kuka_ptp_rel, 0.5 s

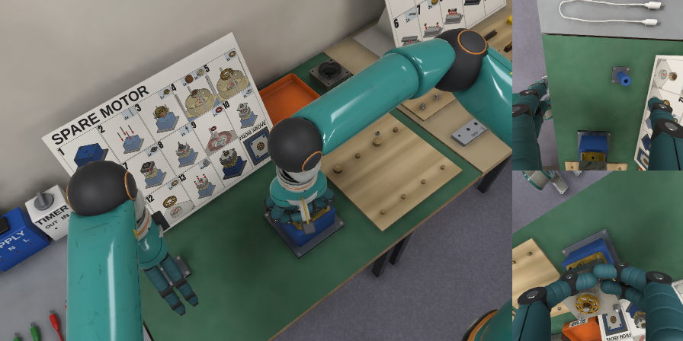R joints 133 41 -77 90 103 -98 26, 496 -5 127, 5 -9 -99, 61 79 -4, 0, tips 0 -9 129, 12 4 129, -12 10 131. L joints 132 64 -82 74 -73 101 25, 596 225 172, 0 0 -100, 97 -25 0, 126, tips 0 76 146, 12 -74 147, -12 -74 147. Torso joints 357. Base. Camera 277 262 778, 44 -36 -82, -75 -65 -11

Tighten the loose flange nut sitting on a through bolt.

R: PTP_REL {A1 3.02, A2 0.04, A3 -4.77, A4 -1.70, A5 2.56, A6 3.17, A7 57.65}
L: PTP_REL {A1 0.03, A2 -0.05, A3 0.00, A4 -0.06, A5 -0.01, A6 0.03, A7 0.00}
L: GRIP(125.8)
